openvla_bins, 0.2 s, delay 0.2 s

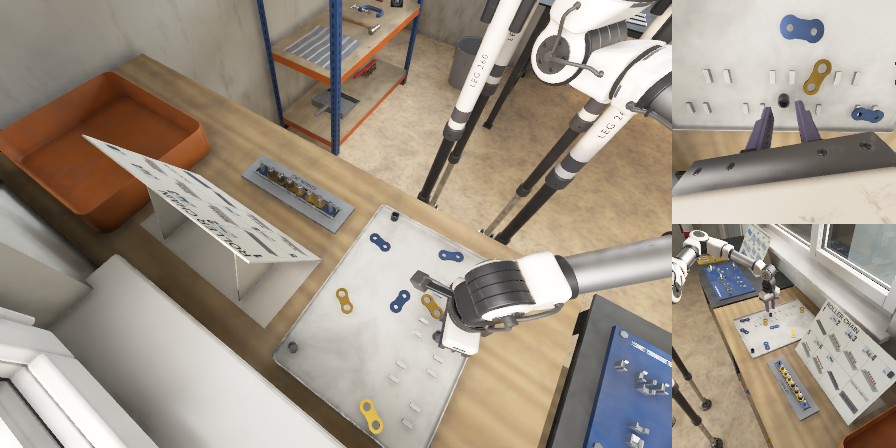R 204 198 592, -1 51 86, 35 -80 48, 31. Base. Camera 1473, 0 -51 -86

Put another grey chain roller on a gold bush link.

129 134 136 128 128 128 72 128 128 128
